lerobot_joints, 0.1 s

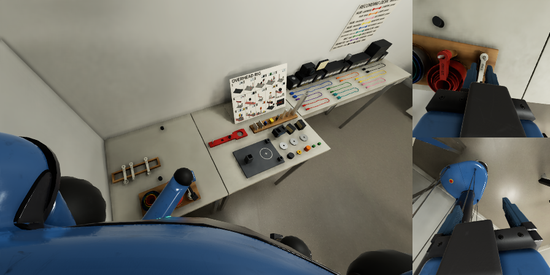R joints -1 -55 144 0 -89 1, 123 -215 174, 0 0 -100, 0 -100 0, 94. L joints -19 -22 113 -12 -82 54, 336 176 82, 22 14 -97, 56 -83 1, 23. Torso joints 835. Base. Head 12 58. Camera 97 14 927, 52 11 -85, 21 -98 0
{"right_j1.pos": -0.5, "right_j2.pos": -54.7, "right_j3.pos": 143.8, "right_j4.pos": 0.0, "right_j5.pos": -89.1, "right_j6.pos": 0.6, "right_grip.pos": 100, "left_j1.pos": -19.0, "left_j2.pos": -21.7, "left_j3.pos": 112.7, "left_j4.pos": -11.9, "left_j5.pos": -81.7, "left_j6.pos": 54.2, "left_grip.pos": 24, "t1.pos": 835.5, "forward.pos": 0.0, "left.pos": 0.0, "turn_left.pos": 0.0, "pan.pos": 12.0, "tilt.pos": 57.9}

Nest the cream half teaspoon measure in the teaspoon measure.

{"right_j1.pos": -0.6, "right_j2.pos": -54.6, "right_j3.pos": 143.8, "right_j4.pos": 0.0, "right_j5.pos": -89.2, "right_j6.pos": 0.6, "right_grip.pos": 100, "left_j1.pos": -10.1, "left_j2.pos": -20.8, "left_j3.pos": 115.8, "left_j4.pos": -10.3, "left_j5.pos": -83.9, "left_j6.pos": 44.7, "left_grip.pos": 32, "t1.pos": 835.4, "forward.pos": 0.0, "left.pos": 0.0, "turn_left.pos": 0.0, "pan.pos": 12.0, "tilt.pos": 57.9}
